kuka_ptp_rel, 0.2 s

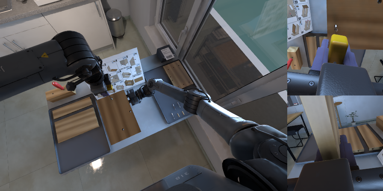R joints 37 13 -63 39 -51 55 -1, 466 38 207, 0 100 2, 100 0 0, 20. L joints 110 15 -113 99 -70 17 74, 469 58 432, -1 2 -100, -99 15 1, 26. Torso joints 655. Base. Camera 209 -21 960, 30 -13 -94, -40 -92 0

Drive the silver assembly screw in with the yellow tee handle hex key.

R: GRIP(0.3)
L: PTP_REL {A1 0.34, A2 -0.10, A3 -0.27, A4 0.04, A5 0.25, A6 0.25, A7 -3.38}
L: GRIP(0.0)
